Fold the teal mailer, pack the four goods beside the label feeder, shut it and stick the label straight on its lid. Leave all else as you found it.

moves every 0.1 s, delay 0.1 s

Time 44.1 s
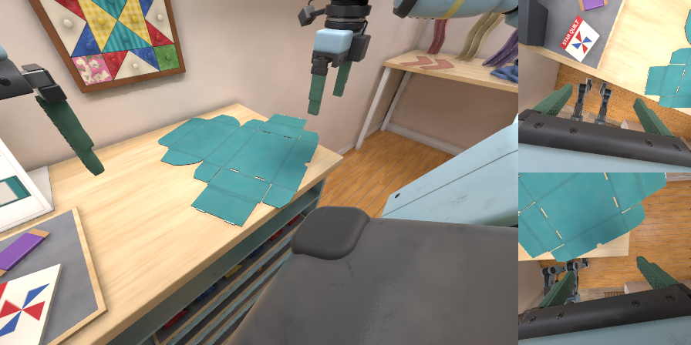C541 R536544356500600500562500579110e604504323 L450533278500600500562500579110e414513219 E448542

hold
E508499
E528496
E558493
E590489
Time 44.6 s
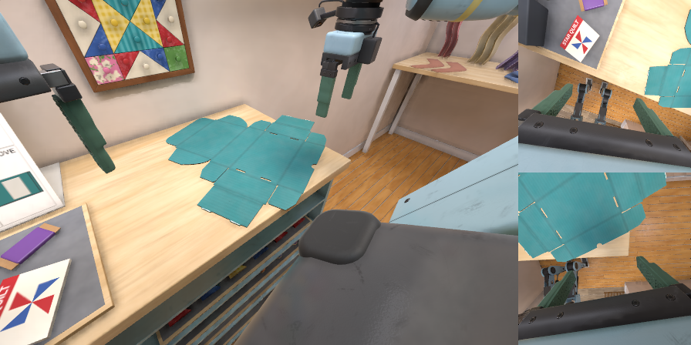C541 R544544354500600500566500575110e610504316 L453534281500600500566500575110e414513224 E452541

E619485
E641482
E654480
E657480
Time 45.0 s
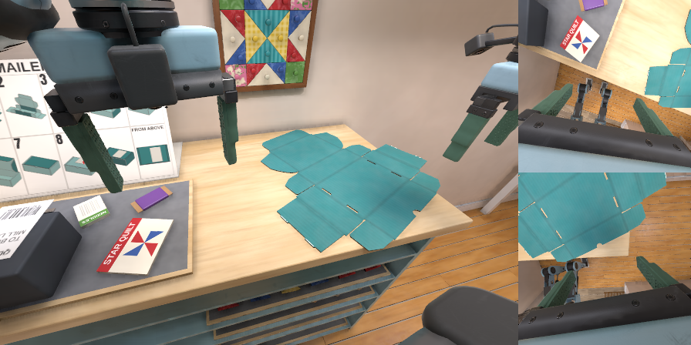C537 R598545317500600500594500533110e638505252 L484535298500600500594500533110e422515267 E481538

E650481
E633483
E607486
E574491
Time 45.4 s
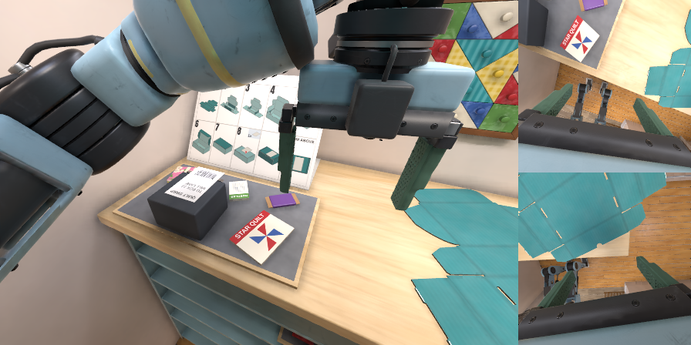C532 R631547241500600500596500471110e625507166 L527537294500600500596500471110e460516306 E517533

hold
hold
hold
hold
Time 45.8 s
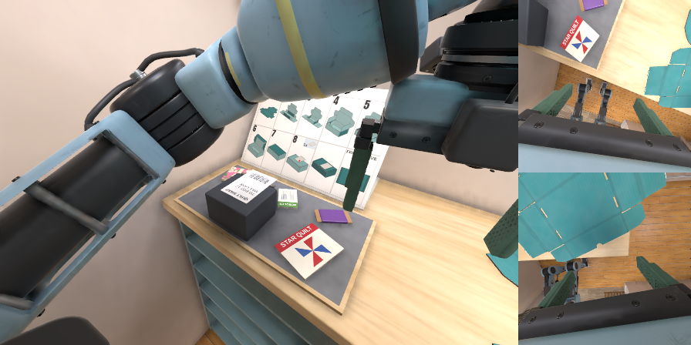C531 R631548216500600500588500453110e610508143 L539537287500600500588500453110e475517312 E528532

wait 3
E495502
E474512
E443526
E413539
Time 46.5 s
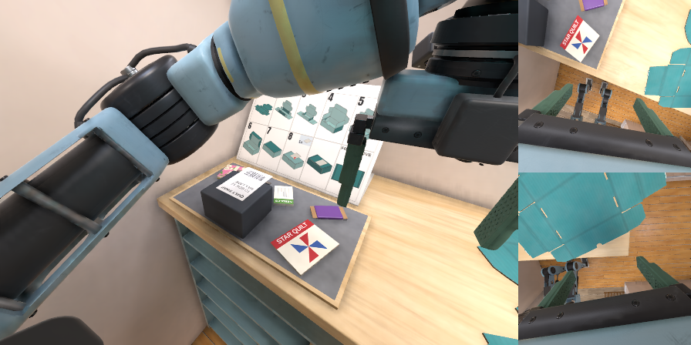C532 R632547223500600500590500457110e614507149 L536537289500600500590500457110e471516311 E525533

E398546
E404543
E430532
hold
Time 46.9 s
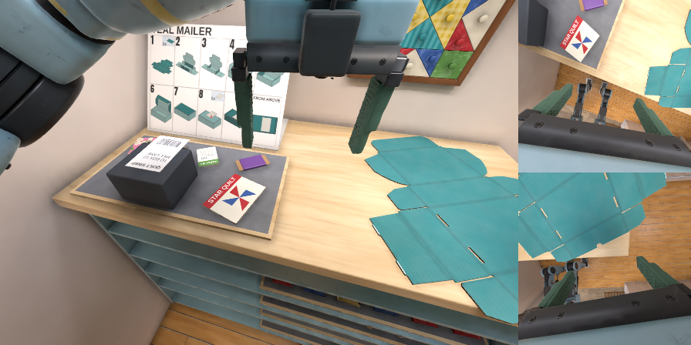C543 R623543277500600500600500497110e637503202 L509533300500600500600500497110e441513294 E502543

hold
hold
hold
hold
hold
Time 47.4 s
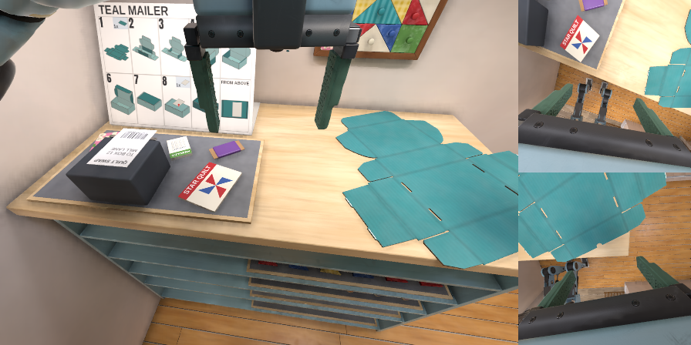C545 R619543288500600500600500506110e639503215 L503532301500600500600500506110e435512289 E497546

hold
B500499500
B499496499
B499493498
B498489497
B498486496
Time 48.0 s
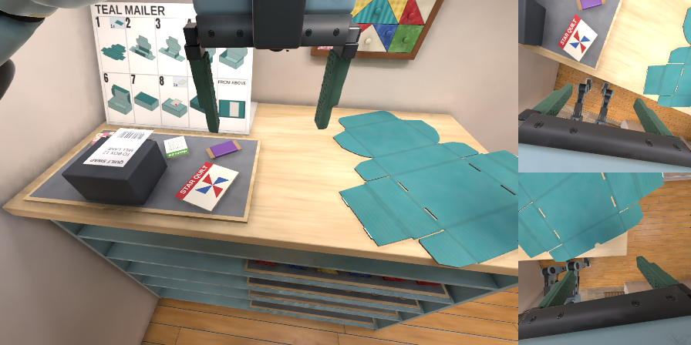C545 R619542288500600500600500506110e638503215 L503532301500600500600500506110e435512289 E497546

B497482495
B497479494
B496476494
B496473493
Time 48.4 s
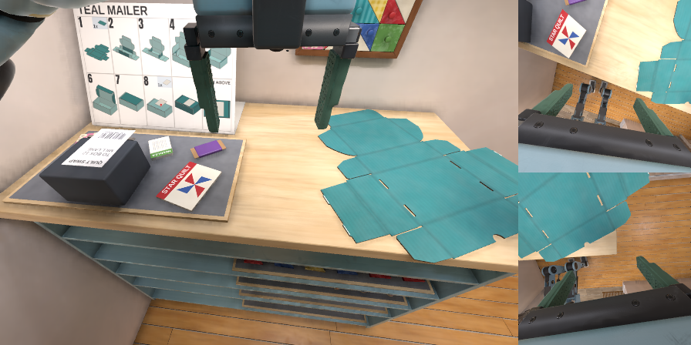C545 R619542288500600500600500506110e638503216 L503532301500600500600500506110e434512289 E497546

B496471492
B495469491
B494467491
B494465491
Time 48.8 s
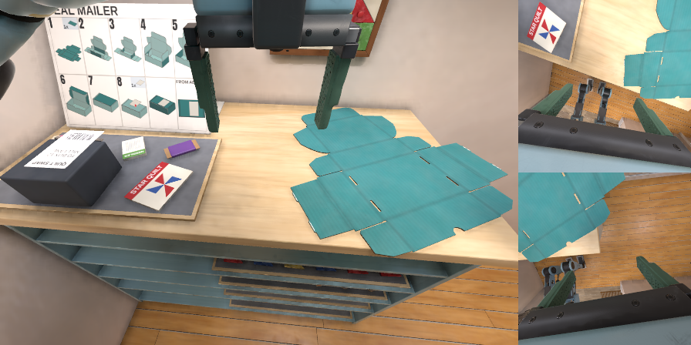C545 R619542288500600500600500506110e637503216 L503532301500600500600500506110e433512289 E497546

B494463490
B494462490
B494461490
B494461489
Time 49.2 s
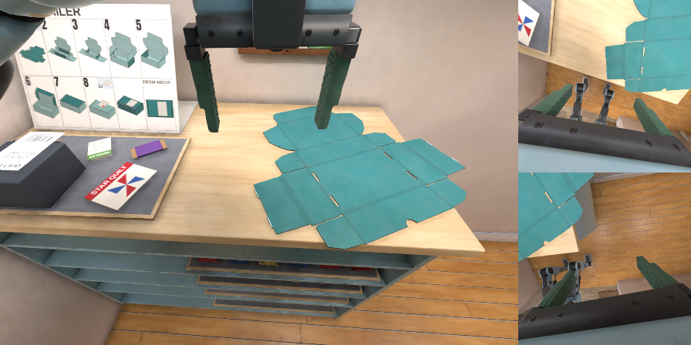C545 R619543288500600500600500506110e637503216 L503532301500600500600500506110e433512289 E497546

B494461489
B494461490
B494461490
B494463490
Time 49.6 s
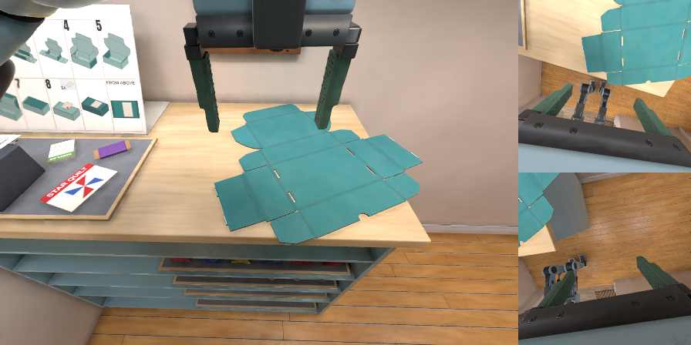C545 R619542288500600500600500506110e637503216 L503532301500600500600500506110e433512289 E497546

B494465490
B495466491
B495467491
B495469492
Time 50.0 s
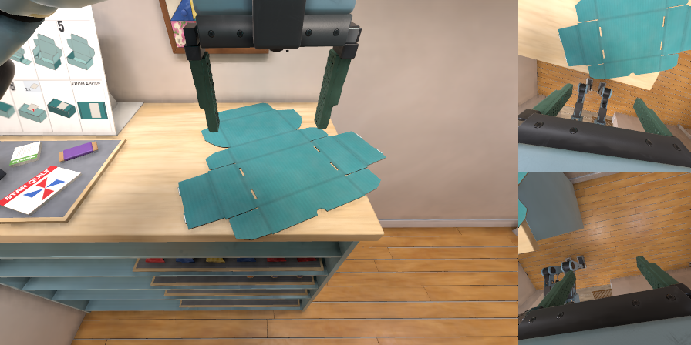C545 R619542288500600500600500506110e637503216 L503532301500600500600500506110e433512289 E497546

B495472492
B496475493
B497478494
B497481495
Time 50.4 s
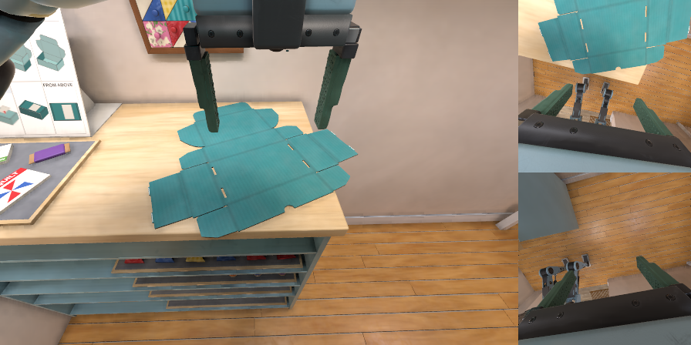C545 R619543288500600500600500506110e637503216 L503532301500600500600500506110e434512289 E497546

B498484496
B498488497
B499492498
B499495498
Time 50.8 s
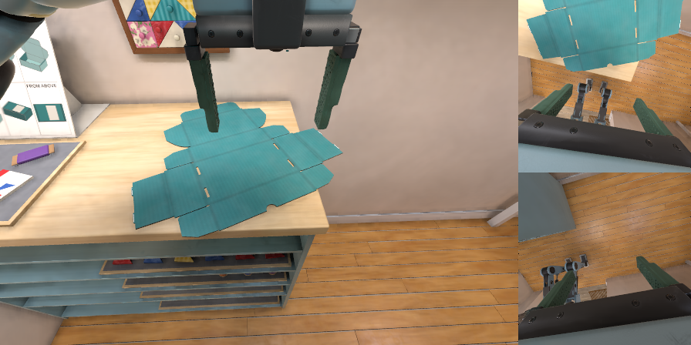C545 R619543288500600500600500506110e638503215 L503532301500600500600500506110e435512289 E497546

hold
hold
hold
hold
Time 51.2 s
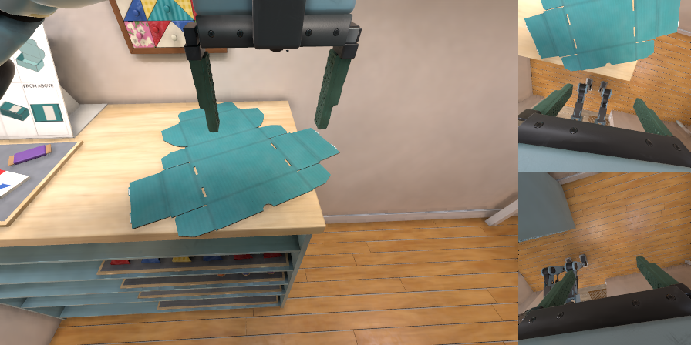C545 R619542288500600500600500506110e639503215 L503532301500600500600500506110e435512289 E497546

hold
L493513509506496501460e487496498
L485526519511493503460e476491494
L480530524513492503460e474488492
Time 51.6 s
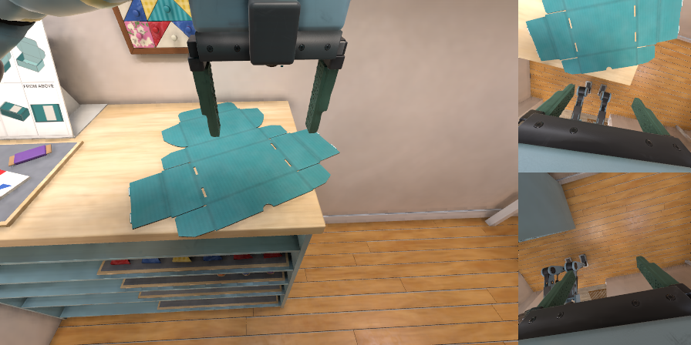C545 R619543288500600500600500506110e639503215 L501536304498600506600501509096e433511289 E497546

L481530524513491503471e478489492
L483529524513491503500
L483530525513491503500
L483531525513491503500e490507501
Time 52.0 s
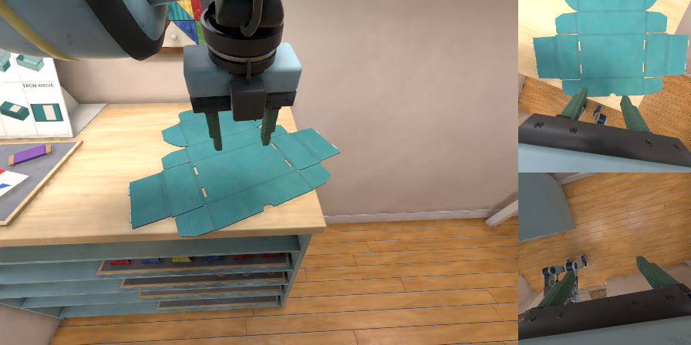C545 R619542288500600500600500506110e639503215 L493549314491597524597503523060e424508286 E497546

L483531524513492503500
L483529523514492504500
L483529523514491504500
L482529523513491503500
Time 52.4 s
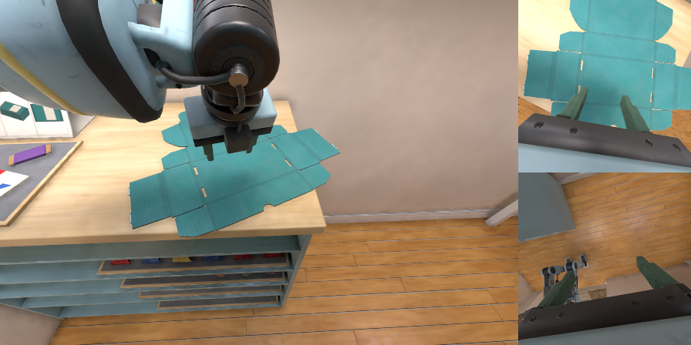C545 R619542288500600500600500506110e639503215 L486562325482589541593502536060e420512287 E497546

L483528521512492503500
L490524513508495502500
L497521504
L500520500
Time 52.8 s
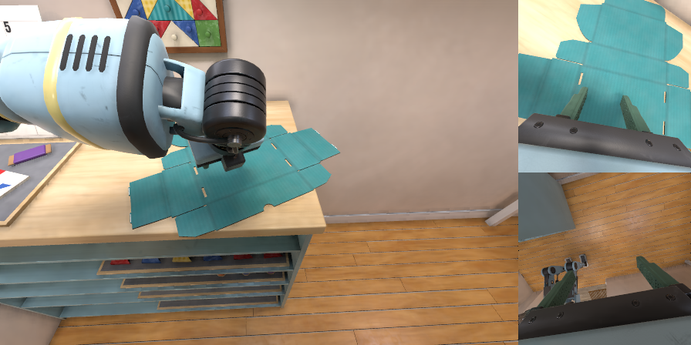C545 R619542288500600500600500506110e639503215 L480573332475582551589500545060e419517288 E497546

L500519499
L500512500
hold
hold
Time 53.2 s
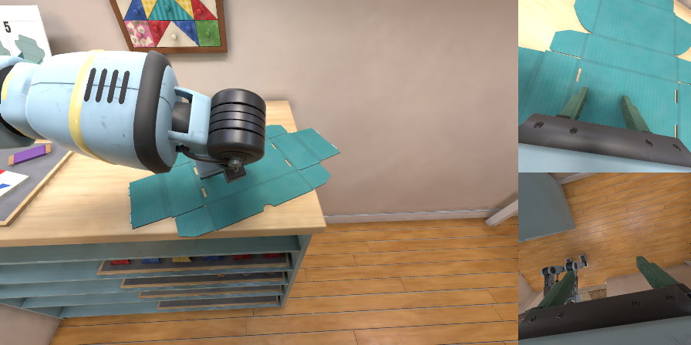C545 R619542288500600500600500506110e639503215 L480580332475582551590500545060e419521289 E497546

hold
L500501500
L500502500
L500504500
L500505500
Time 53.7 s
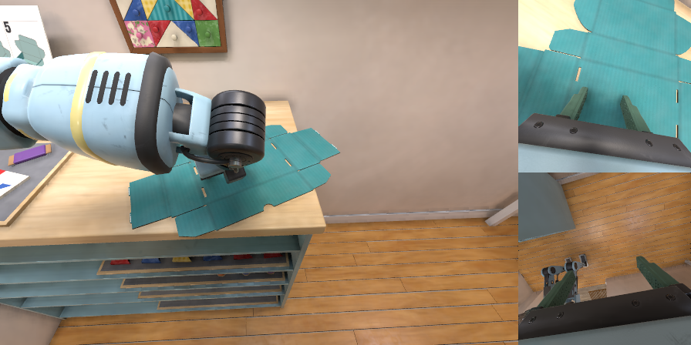C545 R619542288500600500600500506110e639503215 L480580332475582551590500545060e419521289 E497546

L500506500
hold
hold
L500505500
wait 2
L502505499499503500500
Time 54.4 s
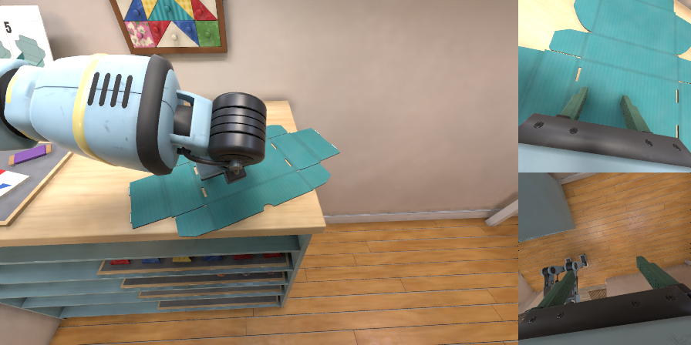C545 R619542288500600500600500506110e639503215 L480580332474582552590500545060e420521290 E497546

L504505497499507500500
L506506495499510499500
L507506494499512499500
L508506493499512500500
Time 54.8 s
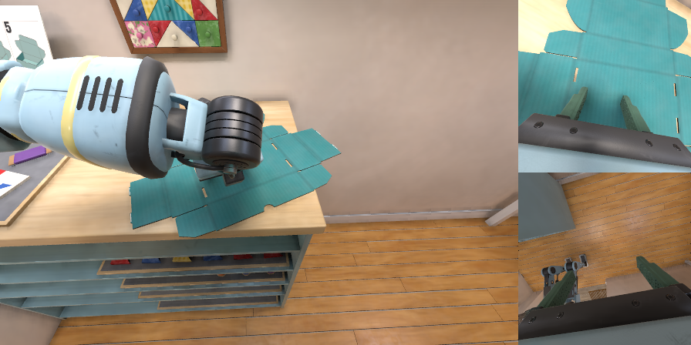C545 R619542288500600500600500506110e639503215 L481580331480581555594500535060e418521289 E497546

L508506493498512500500
L508506493498512499500
L508506493498512499500
L509506493499512500500
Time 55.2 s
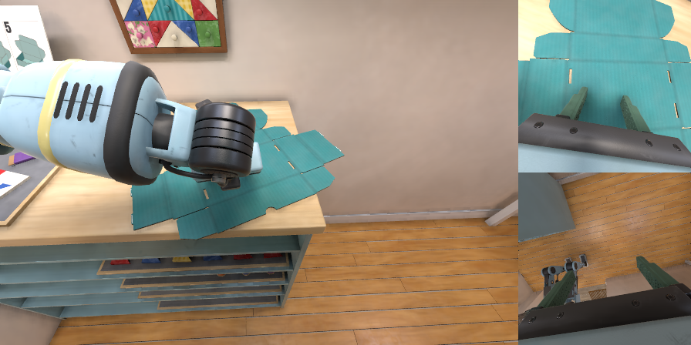C545 R619542288500600500600500506110e639503215 L484580329489581557598500519060e415521288 E497546

L509506494499512500500
L509506494498512500500
L509506494498512500500
L510506493498512500500
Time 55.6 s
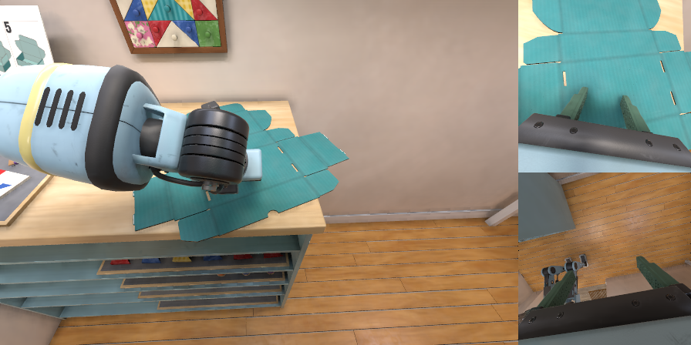C545 R619542288500600500600500506110e639503215 L487580327498581559600500503059e413521288 E497546

L510506493498513500500
L510506494498513500500
L510506494498513500500
L508506495498510500500
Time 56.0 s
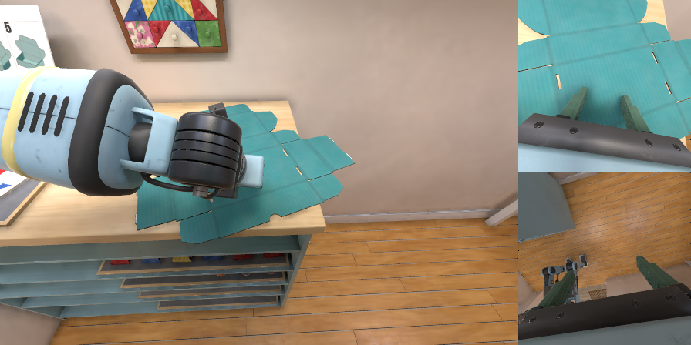C545 R619542288500600500600500506110e639503215 L491580325508581558599500486060e411522287 E497546

hold
hold
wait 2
R501501501
R503502503501501501500
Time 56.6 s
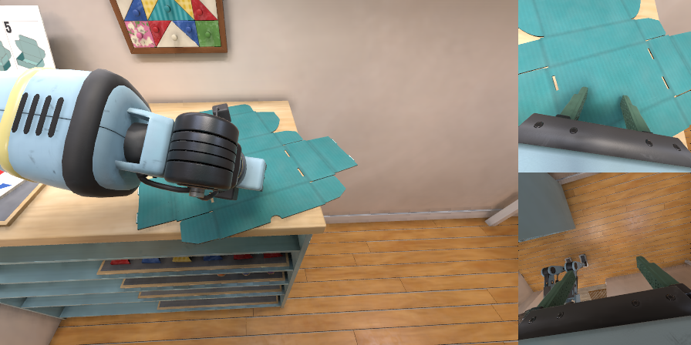C545 R619542288500600500600500506110e639503215 L492580324511581557598500481060e410522287 E497546

R506504505502501503500
R508505506503501504500e507515501
R509507508503502504500
R509509510503503505500e509521504
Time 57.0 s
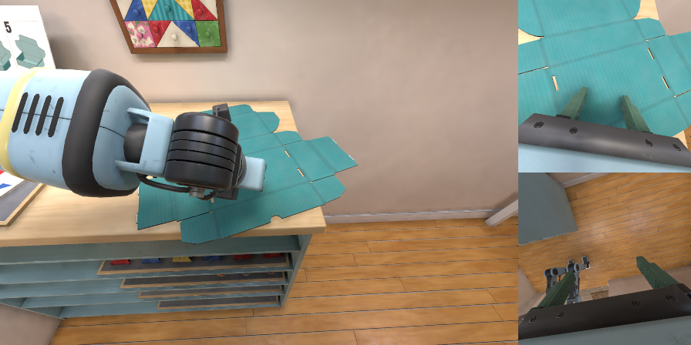C545 R621544290496600503600503504110e641506215 L492580324511581557598500481060e410522287 E497546

R510511512504503506500e510526505
R511513515504502506500e510529507
R511515517505502507500e509530509
R509518520505502508500e509532512
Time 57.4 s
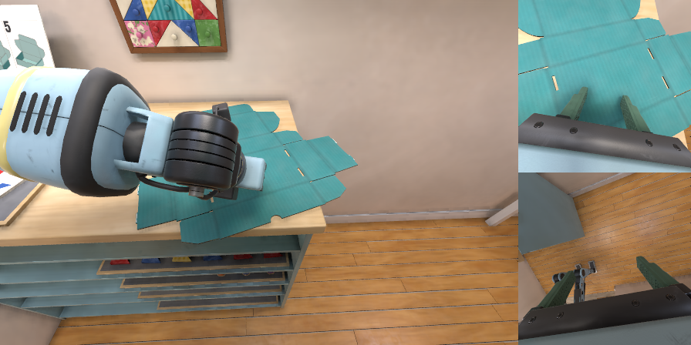C545 R625548295488599509599512501110e644516218 L492580324511581557598500481060e410522287 E497546

R507520523504502508500e507534516
R504523526504502507500e505535520
R500525529503501507500
R495523533503500507500
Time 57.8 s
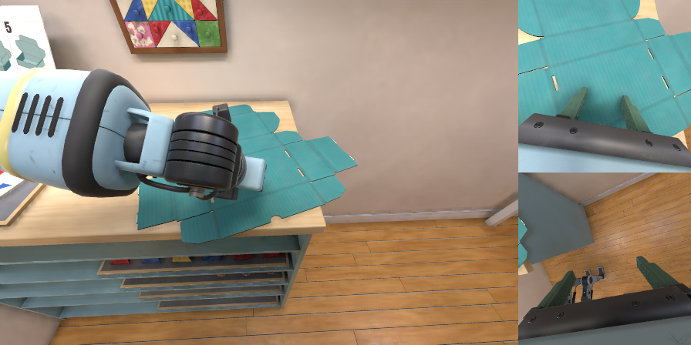C545 R628557304477596515597524499110e648531224 L492580324511581557598500480060e410522287 E497546

R490526535503500507500e497535531
R485524538503499507500e493529533 L501507499
R479521541503497506500 L501506499
R472520542502496504500e484525541
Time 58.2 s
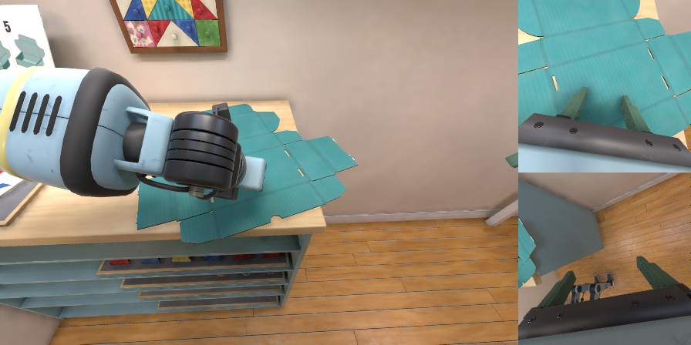C545 R624566319466592519594534501110e646546238 L492580324511581557598500480060e410522287 E497546

R466519543502496503500
R461514543502495502500e477516544
R456511543502494500500
R453506541502494499500e471506544
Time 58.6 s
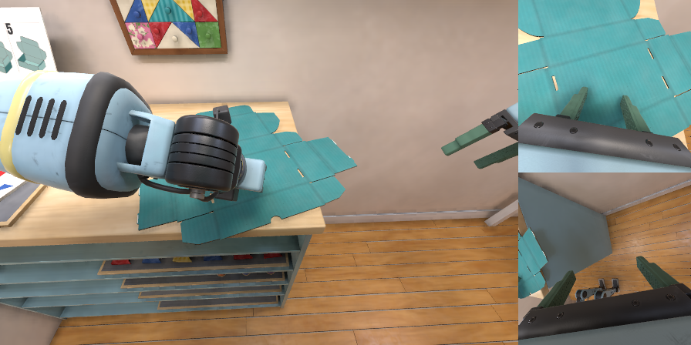C545 R610575337460590518592539508110e637556257 L492581324511581557598500480060e410522287 E497546

R451503538501494498500
R450501535501493496500
R449500530501494494500e465494537
R450498526500495493500
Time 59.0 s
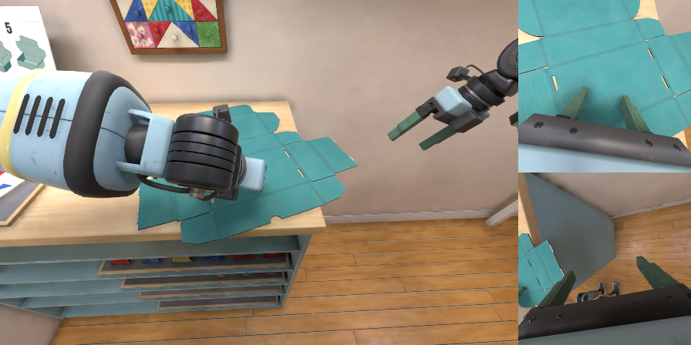C545 R589576354461591516592536518110e623558276 L492581324511581557598500480060e410522287 E497546

R453495523500495492500
R455494520501495492500
R457491517502495492500
R459490514502496491500e468484519
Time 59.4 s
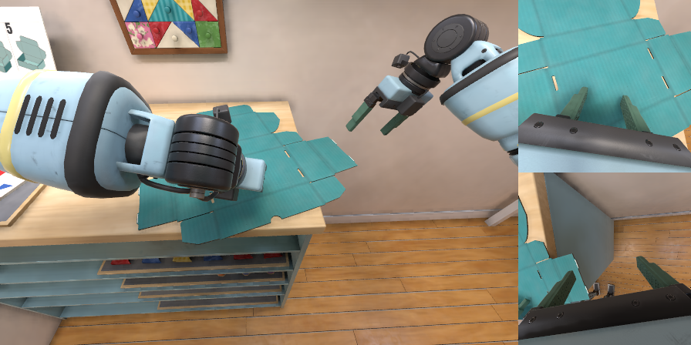C545 R568575364471595513593525526110e607553289 L492581324511581557598500480060e410522287 E497546

R463489511503496491500
R467489509503497492500
R472489507503497493500
R476490506502498493500
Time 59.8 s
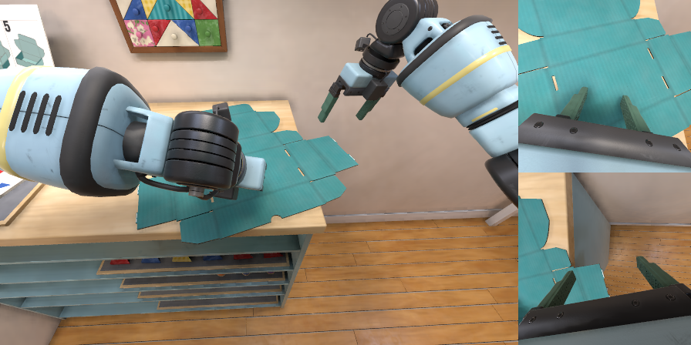C545 R551569368482597515594512532110e593546296 L492580324511581557598500480060e410522287 E497546

R480491505502498494500
R483492504502498496500
R488495503502499497500
R492496501502500497500
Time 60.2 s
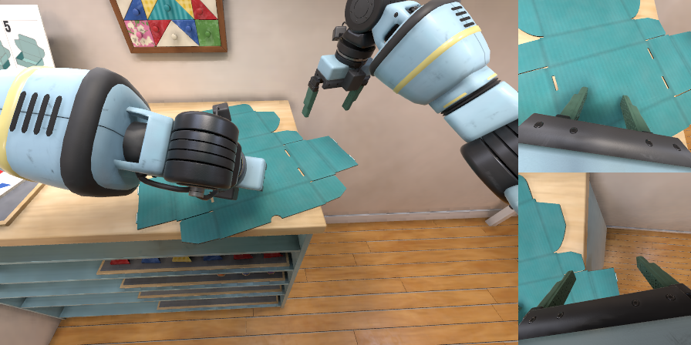C545 R542565370490598518594503535110e584541299 L492580324511581557598500480060e410522287 E497546

R496499501
hold
hold
hold
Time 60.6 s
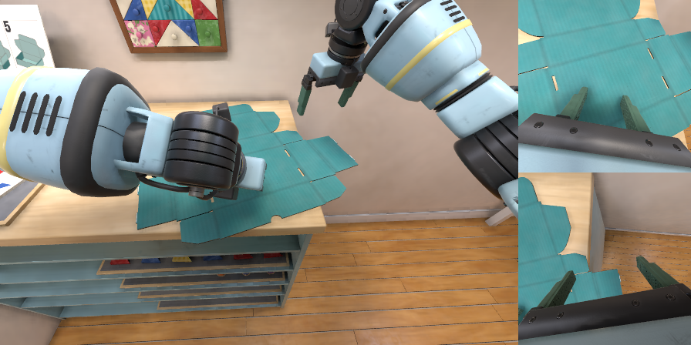C545 R540564370493598520594500535110e582540300 L492580324511581557598500480060e410522287 E497546

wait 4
R501504501500500500460
R501508501499499500460
R501509500499499500460
R500509500500500500460
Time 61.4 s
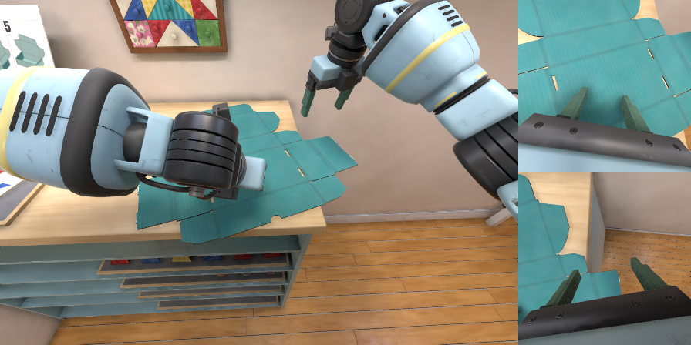C545 R540566371493598519593500536083e582541300 L492580324511581557598500480060e410522287 E497546

R500509501500500500460
R500509501500500500460
R500510501500500500460
R500510500500500500467
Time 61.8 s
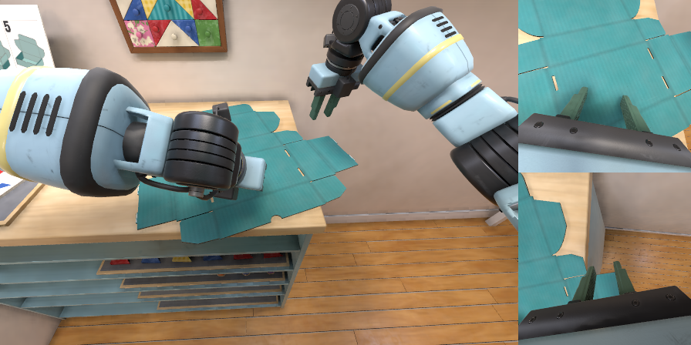C545 R540570371493598519593500536025e583543300 L492580324511581557598500480060e410522287 E497546

R500509500
R500508500e504502499
R501509500
R501509500
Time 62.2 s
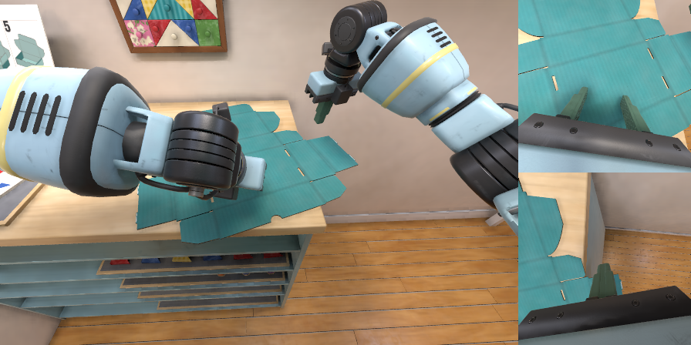C545 R540573370493598519593500536000e584545299 L492580324511581557598500480060e410522287 E497546

R501512500
R500515500
R501517500
R501517500
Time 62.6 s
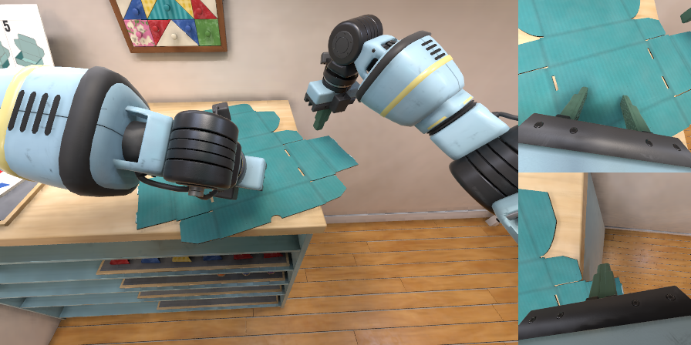C545 R540579370493598519593500536000e585548299 L492580324511581557598500480060e410522287 E497546

R501518499
R501516498
R502510495
R504503492
